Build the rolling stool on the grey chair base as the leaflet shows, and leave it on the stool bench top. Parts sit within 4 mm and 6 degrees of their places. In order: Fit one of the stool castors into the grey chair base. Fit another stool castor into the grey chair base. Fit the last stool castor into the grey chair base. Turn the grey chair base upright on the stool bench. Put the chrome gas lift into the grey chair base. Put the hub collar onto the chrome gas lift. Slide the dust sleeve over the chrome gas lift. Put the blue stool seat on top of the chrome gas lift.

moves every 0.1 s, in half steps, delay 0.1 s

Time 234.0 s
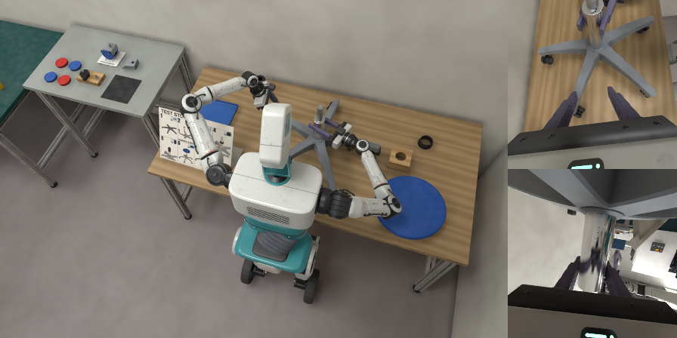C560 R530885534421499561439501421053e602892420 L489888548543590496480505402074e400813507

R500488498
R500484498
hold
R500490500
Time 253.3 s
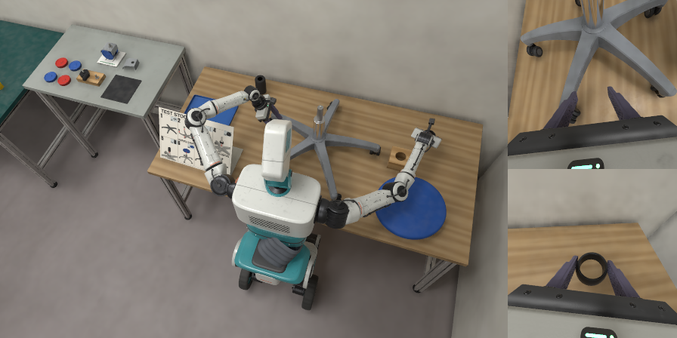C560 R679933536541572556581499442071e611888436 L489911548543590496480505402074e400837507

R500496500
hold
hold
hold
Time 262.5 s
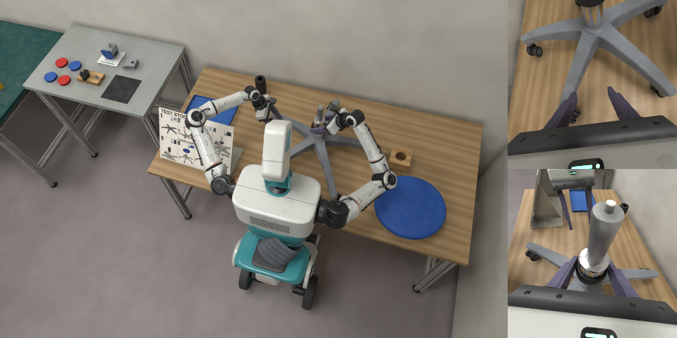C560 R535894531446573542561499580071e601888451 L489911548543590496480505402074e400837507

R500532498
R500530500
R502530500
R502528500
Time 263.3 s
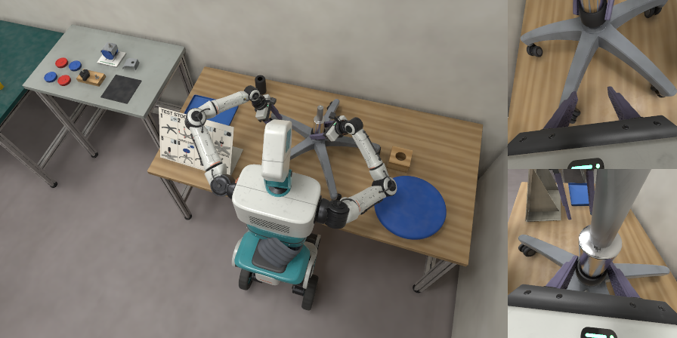C560 R535906531446572542561499580071e602896446 L489911548543590496480505402074e400837507

R500510500
hold
hold
R500500498
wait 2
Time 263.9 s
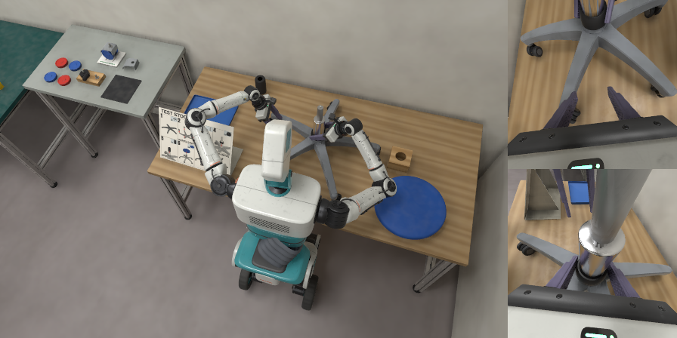C560 R535908531446573542561499579071e602896445 L489911548543590496480505402074e400837507

R500502500
R500506500
R500508500
R500506500
R500506500
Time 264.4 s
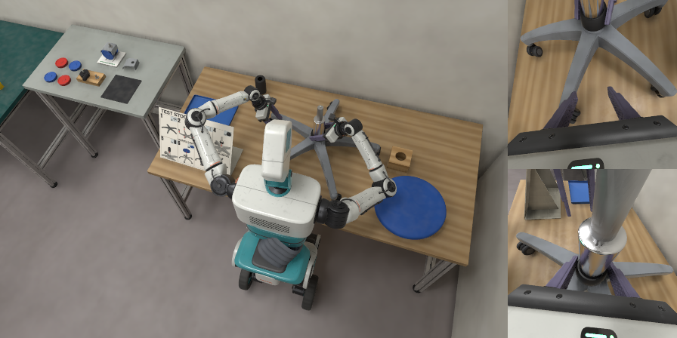C560 R535909531446573542560499580071e602897445 L489911548543590496480505402074e400837507

R500508500
R502512500
R500516500
R500520500
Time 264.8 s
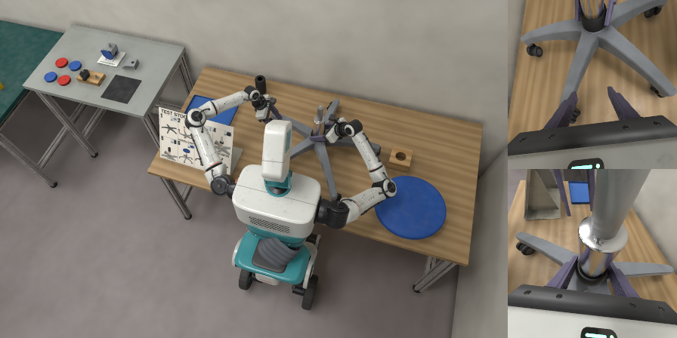C560 R535909531445572543561499580071e602897445 L489911548543590496480505402074e400837507

R500522500
hold
R502524500
hold
hold
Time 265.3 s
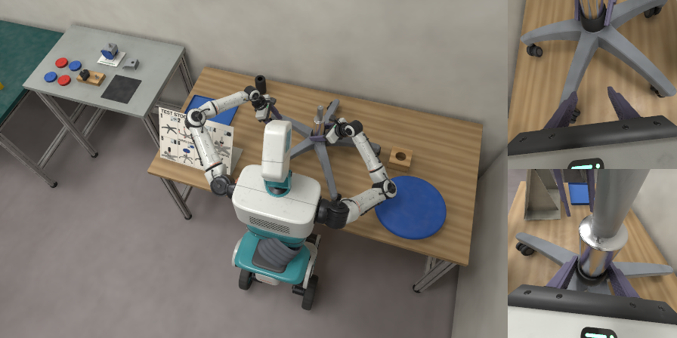C560 R535909531445571543561499580071e602898444 L489911548543590496480505402074e400837507

R502520500
R502516500
R502510500
R502506500
R502502500
R500498500
hold
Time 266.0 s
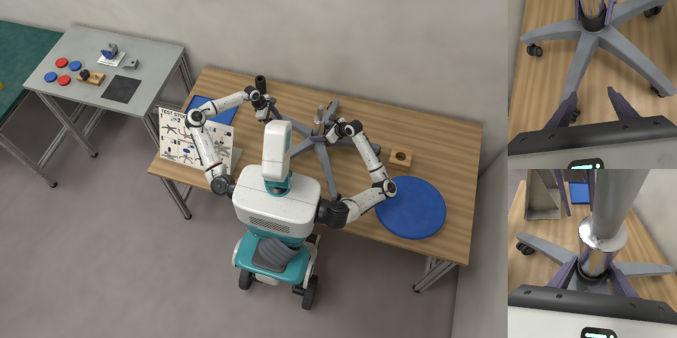C560 R535909531445572542560499580071e602897445 L489911548543590496480505402074e400837507

R500496500
hold
hold
hold
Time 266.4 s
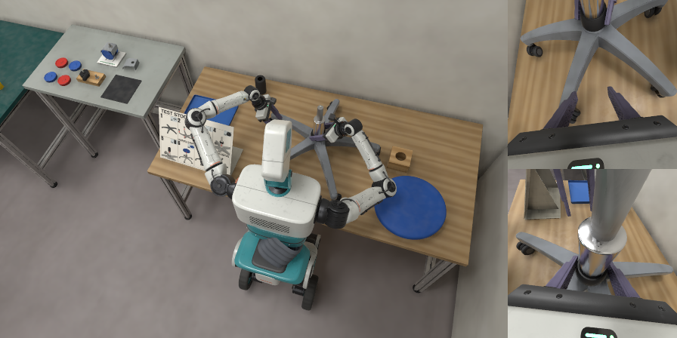C560 R535909531446573542561499580071e602897445 L489911548543590496480505402074e400837507

R500498500
hold
R500498500
R500498500
hold
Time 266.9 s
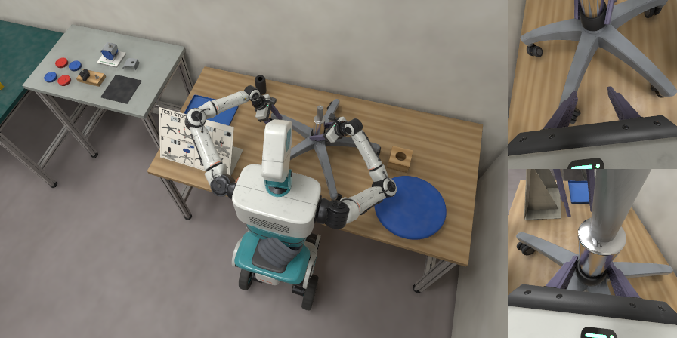C560 R535908531446573542561499580071e602897445 L489911548543590496480505402074e400837507

hold
R500494500
R500488500
R500482500
R500478500
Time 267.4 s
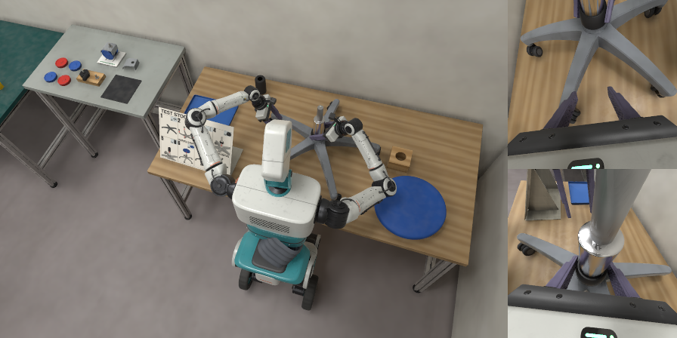C560 R535907531446573542561499580071e602896446 L489911548543590496480505402074e400837507

R500468500
R498460502
R498454502
R500452500
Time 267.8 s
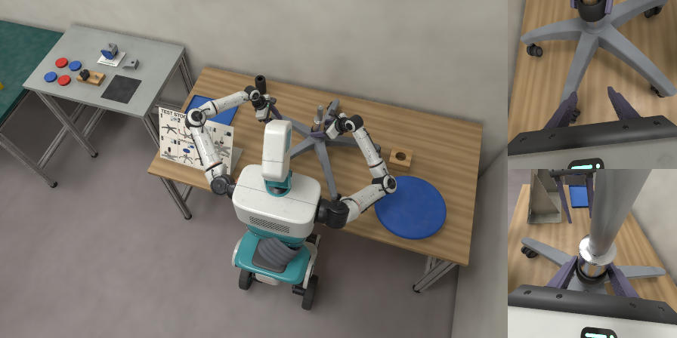C560 R535900531446573542561499580071e602893448 L489911548543590496480505402074e400837507

R500450498
R500452498
R500452500
R498452500
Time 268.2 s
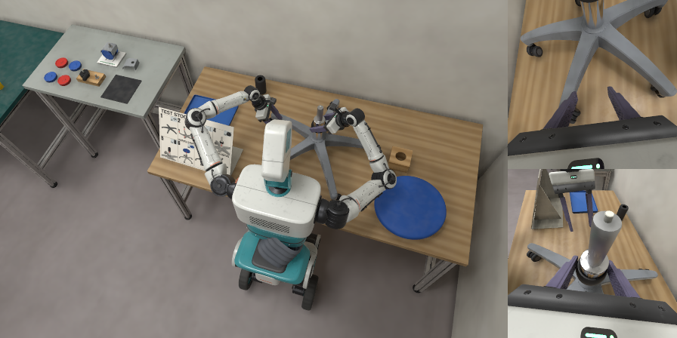C560 R535889531446573542561499580071e601887452 L489911548543590496480505402074e400837507

R498454500
R500458500
R500464498
R500472500
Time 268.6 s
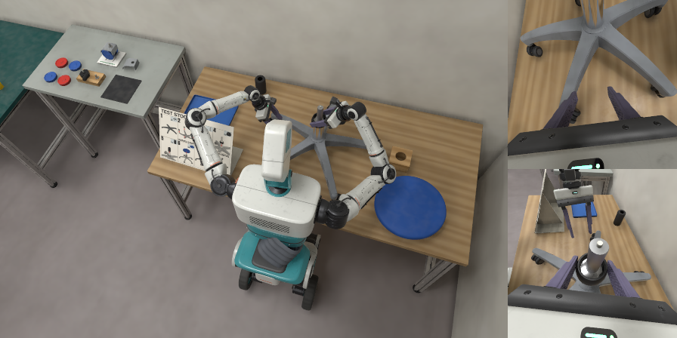C560 R534879531446573542560499580071e600881456 L489911548543590496480505402074e400837507

R500480500
R500486500
hold
hold
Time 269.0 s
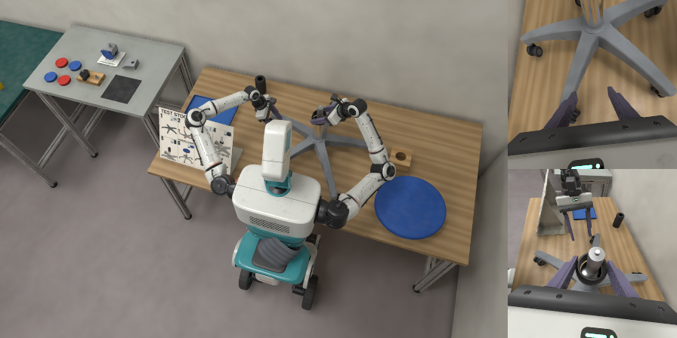C560 R534874531446573542560499580071e599878457 L489911548543590496480505402074e400837507

hold
R502502502
hold
R502504500
R500504500
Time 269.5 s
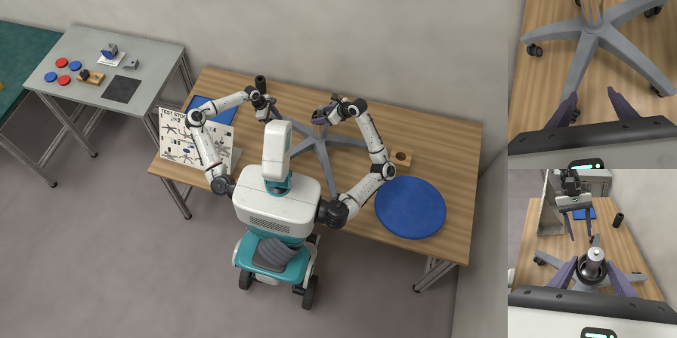C560 R535875531446573542560499580071e599878457 L489911548543590496480505402074e400837507

R500506500
R498506500
R498506500
R500506500
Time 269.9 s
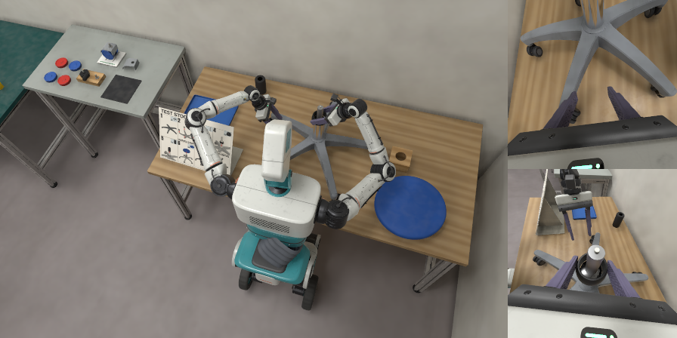C560 R535876531446573542561499580071e599879457 L489911548543590496480505402074e400837507

R500508500
R500506500
R500506500
R500506500
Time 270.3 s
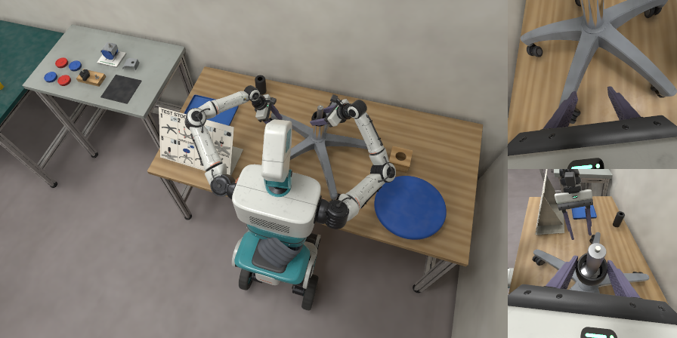C560 R535877531446573542561499580071e599879456 L489911548543590496480505402074e400837507

hold
hold
hold
R500506498
R500512498
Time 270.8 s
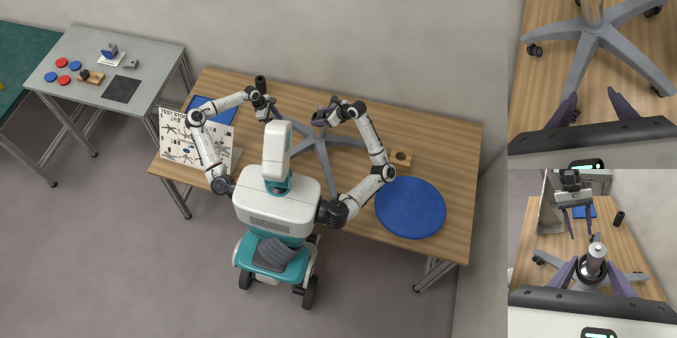C560 R535878531446573542560499580071e599880456 L489911548543590496480505402074e400837507

R500518500
R500522500
R500530500
R500536500
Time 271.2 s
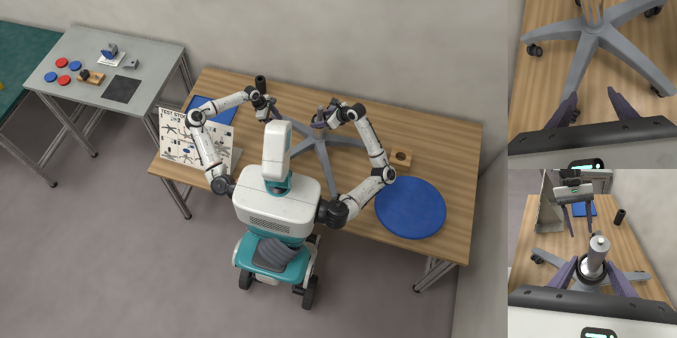C560 R535883531446573542561499580071e600882455 L489911548543590496480505402074e400837507

R502540500
R502542500
R500544500
R500542500
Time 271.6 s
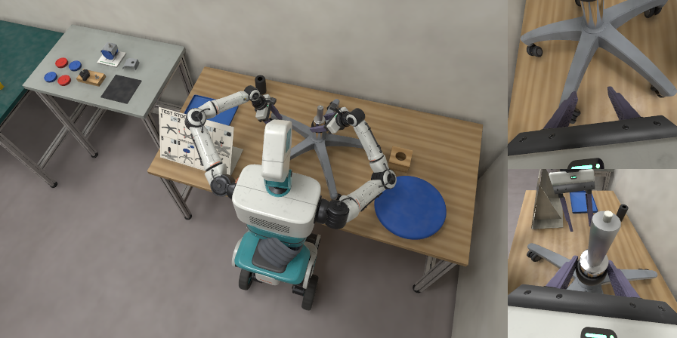C560 R535892531446573542561499580071e601888452 L489911548543590496480505402074e400837507

R502542500
R502540502
R502538500
R502534500
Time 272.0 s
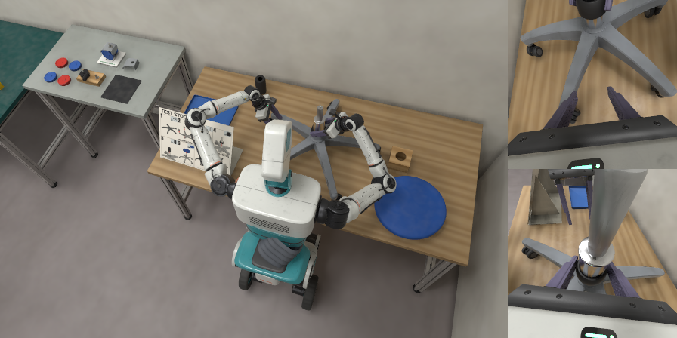C560 R535901531445573542560499580071e601893449 L489911548543590496480505402074e400837507

R502530500
R502526500
R502522500
R502520500
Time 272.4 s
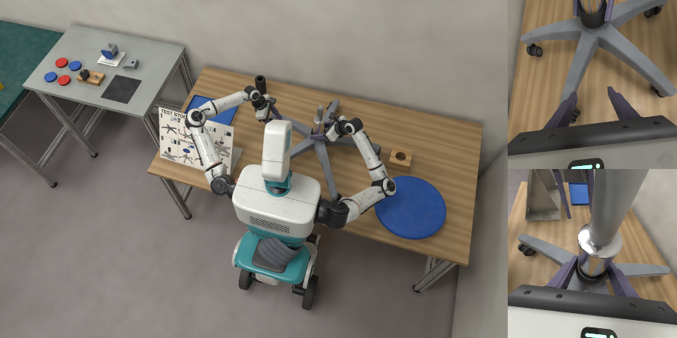C560 R535907531445572542560499580071e601896446 L489911548543590496480505402074e400837507

R502516500
R502512500
R502514500
R502518500
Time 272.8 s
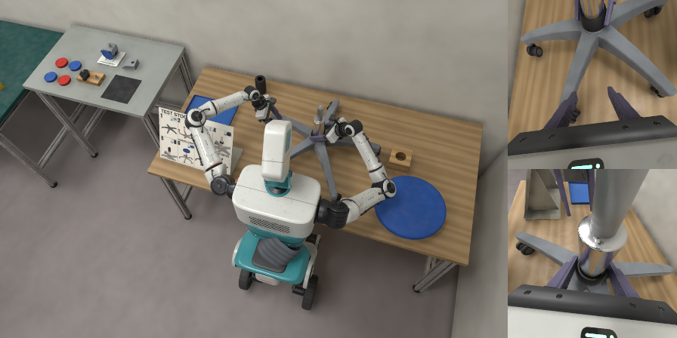C560 R535909531445572543560499580071e602898445 L489911548543590496480505402074e400837507

R502522500
R500526500
R500530500
R500532500
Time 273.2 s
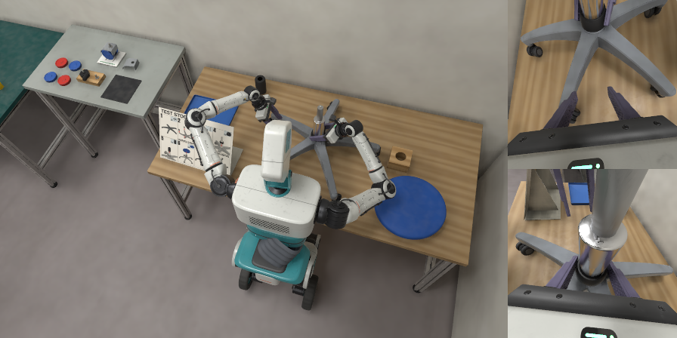C560 R535909531444571543560499580071e602898444 L489911548543590496480505402074e400837507

hold
R500534502
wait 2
R500528500
R500522500
R500516500
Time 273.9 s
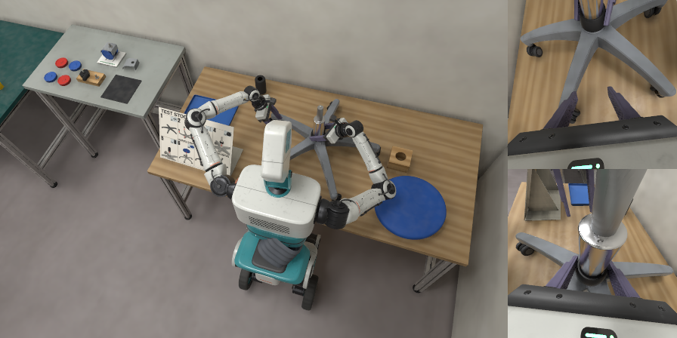C560 R535909531444571543560499580071e602899444 L489911548543590496480505402074e400837507

R500510500
R500504500
R500500500
R500498500
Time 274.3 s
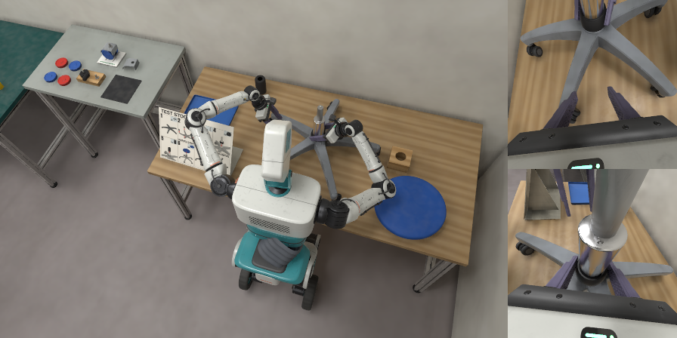C560 R535909531445572543560499580071e602898445 L489911548543590496480505402074e400837507

R500496500
R500494500
hold
hold
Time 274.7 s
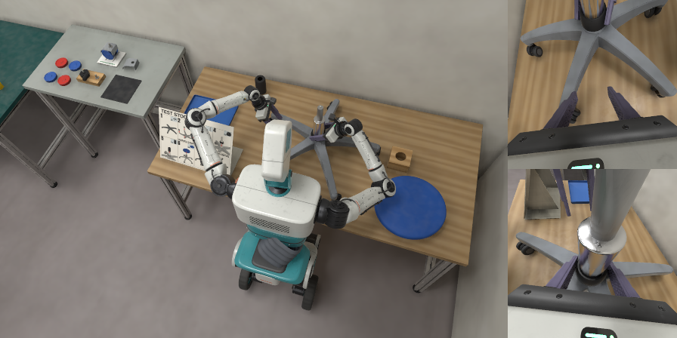C560 R535909531446573542561499580071e601897446 L489911548543590496480505402074e400837507

hold
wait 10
R500494500
R500486500
R500476500
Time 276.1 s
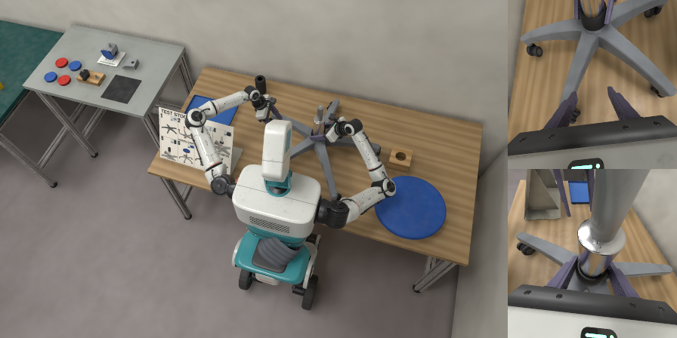C560 R535908531446573542561499580071e601897446 L489911548543590496480505402074e400837507

R500468502
R500460502e504474511
R500454500
R502448498
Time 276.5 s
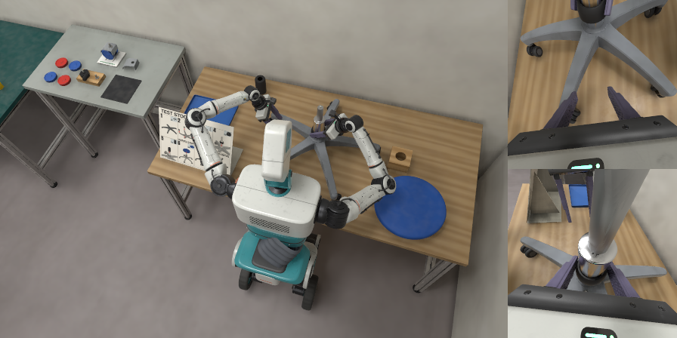C560 R535901531446573542560499580071e602893448 L489911548543590496480505402074e400837507

R500444500
R502442500
R502440498
R502446498
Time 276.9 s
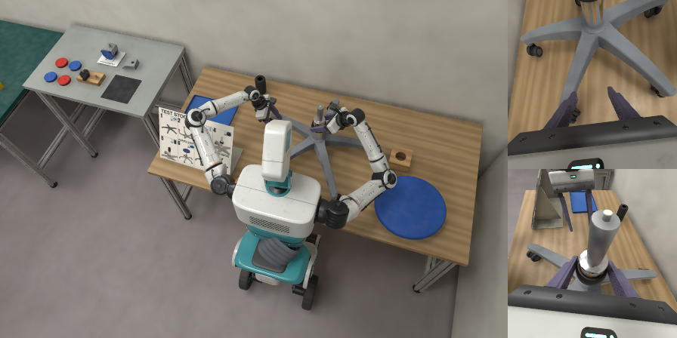C560 R535889531446573542560499580071e601886452 L489911548543590496480505402074e400837507

R500452498
R500458498
R500466498
R500476498
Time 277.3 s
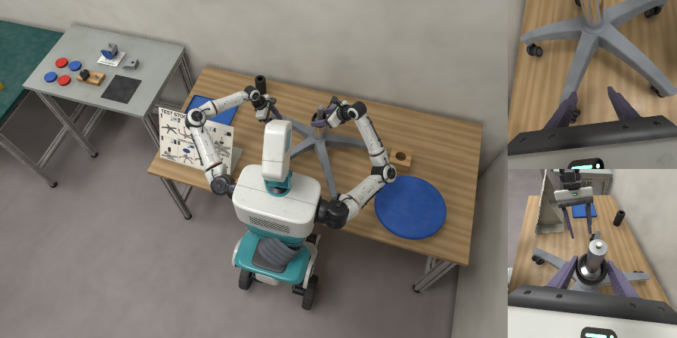C560 R535878531446573542561499580071e600880456 L489911548543590496480505402074e400837507

R500484498
hold
R500498500
R500502502
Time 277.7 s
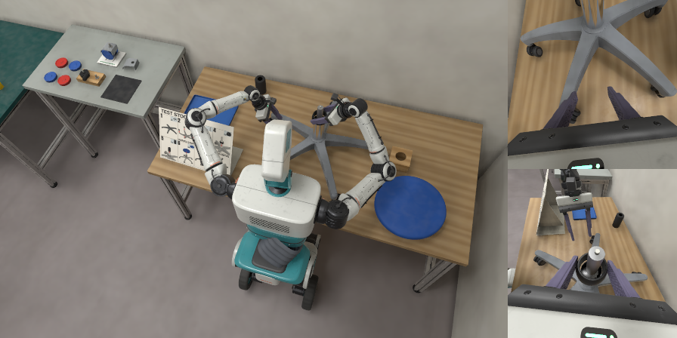C560 R535874531446573542561499580071e599877457 L489911548543590496480505402074e400837507

R500504502
R500504500
R500506500
R500508502
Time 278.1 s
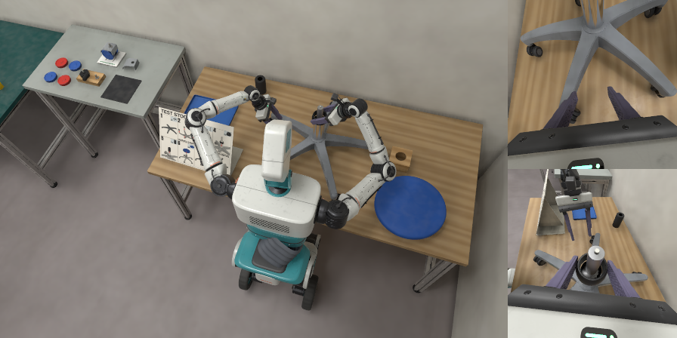C560 R535875531446573542561499580071e599878456 L489911548543590496480505402074e400837507

R500508500
R500506500
R500506500
R500508500
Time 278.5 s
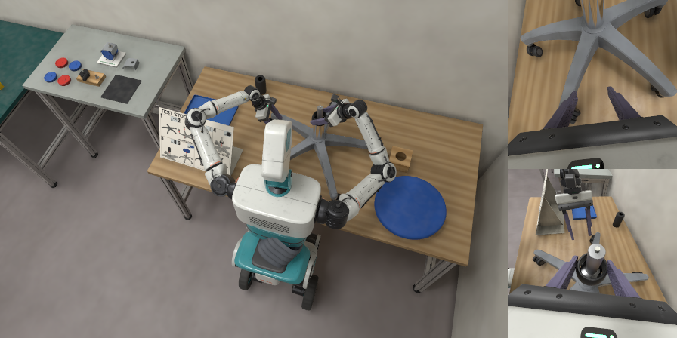C560 R535876531446573542561499580071e600879456 L489911548543590496480505402074e400837507

R500508500
hold
R500504500
hold
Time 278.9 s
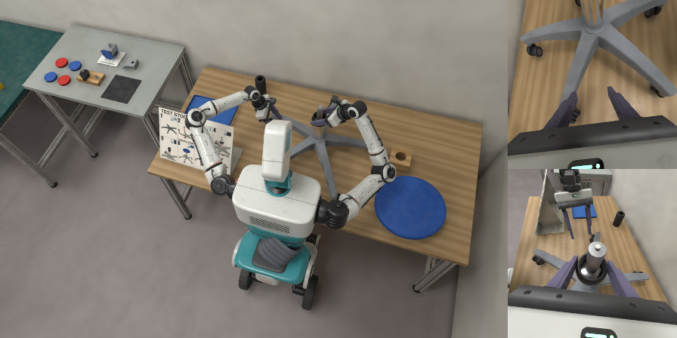C560 R535878531446573542561499580071e600880456 L489911548543590496480505402074e400837507

hold
hold
R500504500
R500510500
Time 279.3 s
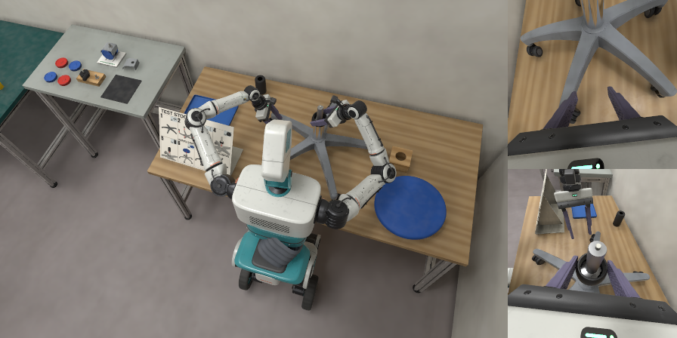C560 R535878531446573542561499580071e600880456 L489911548543590496480505402074e400837507

R500518500
R500524500
R502530498
R502534498
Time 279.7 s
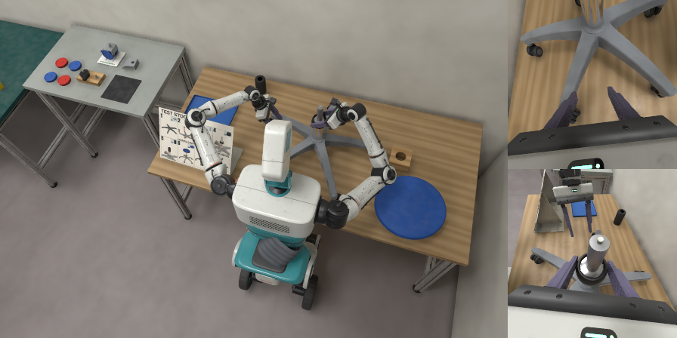C560 R535883531446573542561499580071e600882454 L489911548543590496480505402074e400837507

R502538498
R500542500
R500546500
R500544500
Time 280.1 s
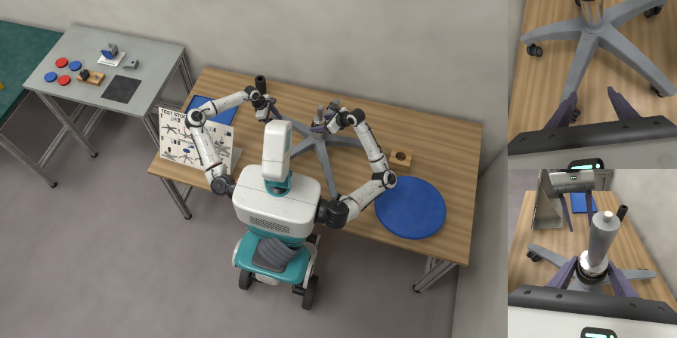C560 R535892531446573542561499580071e601888452 L489911548543590496480505402074e400837507

R500542500
R500540500
R502536502
R502534502
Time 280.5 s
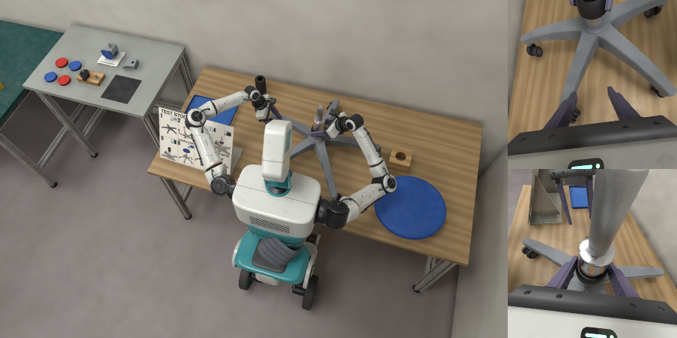C560 R535901531446573542560499580071e602893448 L489911548543590496480505402074e400837507

R502530500
R502526498
R502520500
R502518500
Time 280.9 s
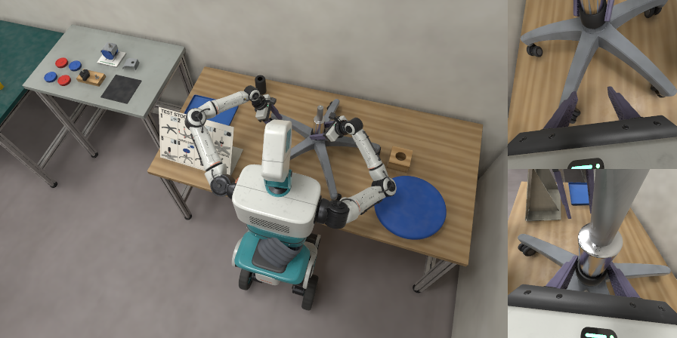C560 R535907531445572542560499580071e602896446 L489911548543590496480505402074e400837507

R502516500
R500514500
R500512500
R502516500
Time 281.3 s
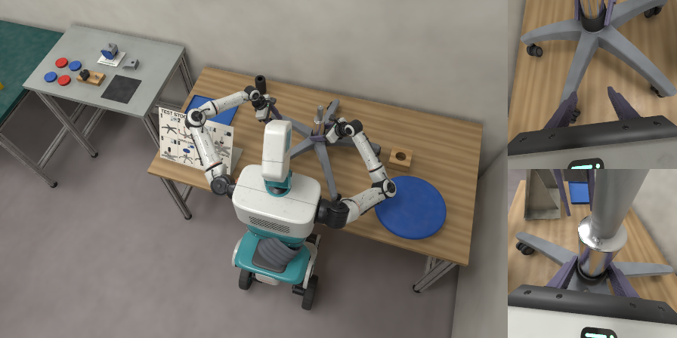C560 R535909531445572543560499580071e602898445 L489911548543590496480505402074e400837507

R502520500
R500524500
R500526500
R500530500
hold
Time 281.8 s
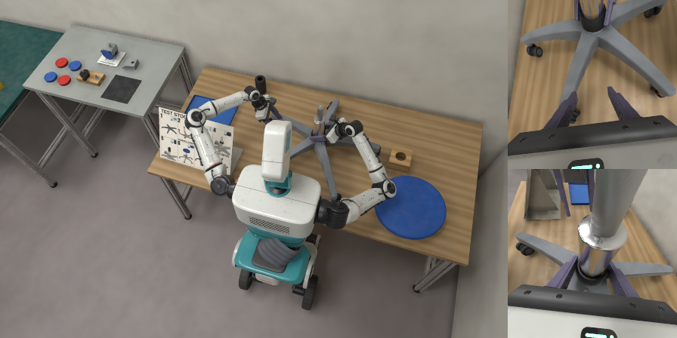C560 R535909531445571543560499580071e602898444 L489911548543590496480505402074e400837507

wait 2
R500526500
R500520500
R500514500
R500508500
R500504500
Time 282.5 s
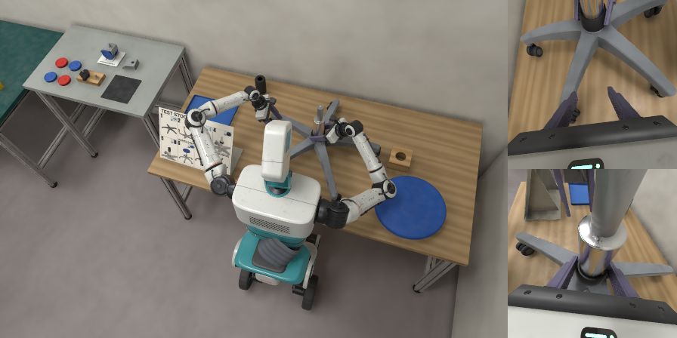C560 R535909531445571543560499580071e602898444 L489911548543590496480505402074e400837507

R500502500
R500500500
hold
L500500500
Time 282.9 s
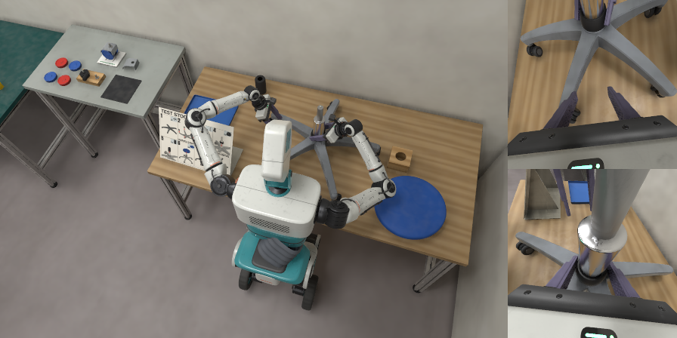C560 R535909531445572542560499580071e602898445 L489911548543590496480505402074e400837507

R500498500
hold
hold
R500500500
hold
hold
R500500500500500500519
R500502500
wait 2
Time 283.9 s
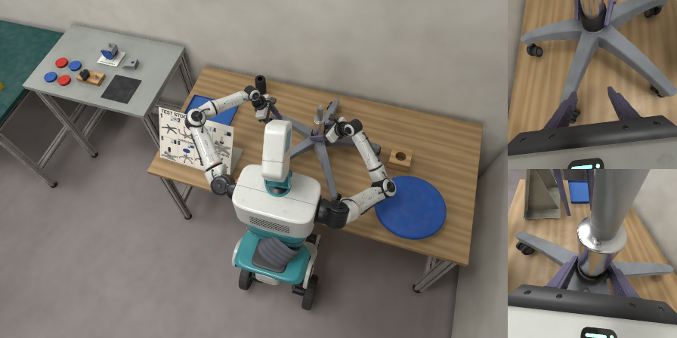C560 R535909531446573542561499580071e602897445 L489911548543590496480505402074e400837507

hold
hold
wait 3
R502498500 L498498500500500502512
R506492497 L496494501
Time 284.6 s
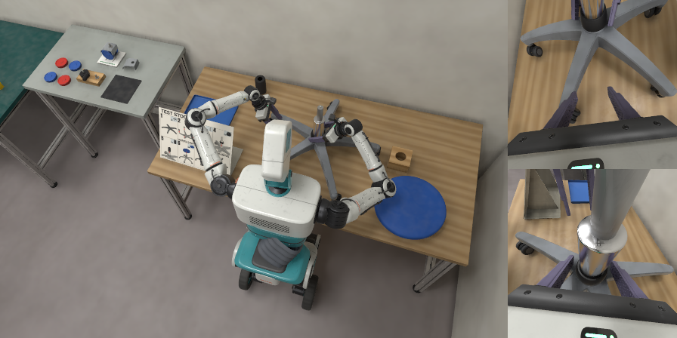C560 R535909531446573542561499580090e602898445 L489911548543590496480505402074e400837507

R516480489 L489484504503502504500
R525468482 L481472507505504507500
R532458476 L471458511508506511500
R536452474 L466450514508508513500
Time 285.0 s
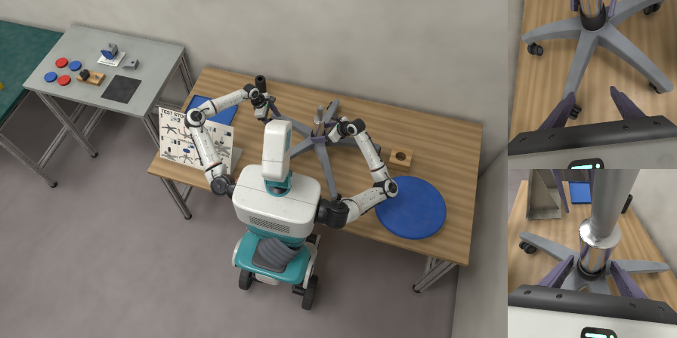C560 R539904528446573542561499580090e605894443 L486907549539592497477507403086e400834505

R538450473 L460446515509508515500
R538450473500500502500 L458444513509508515500
R533460478499504506500 L458444513511508514500
R524470486498508511500 L458444513511508516500
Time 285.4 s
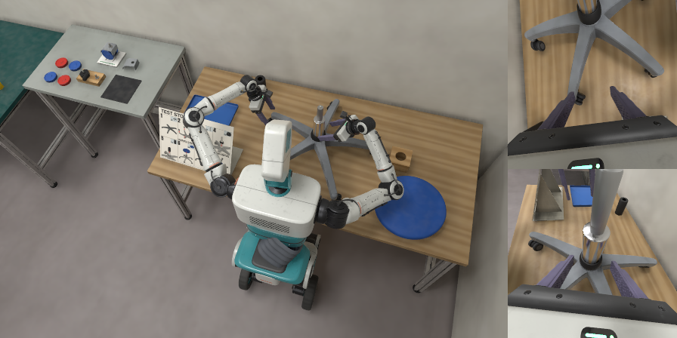C560 R546894523445572543561499579090e608891440 L478896552530595501471510405086e399830503

R517482495497512517500 L458446513509508517500
R513492504496516523500 L460448513509506515500
R509496507496516525500 L460448513509506515500
R509496507496516525500e507512470 L458448513509508517500
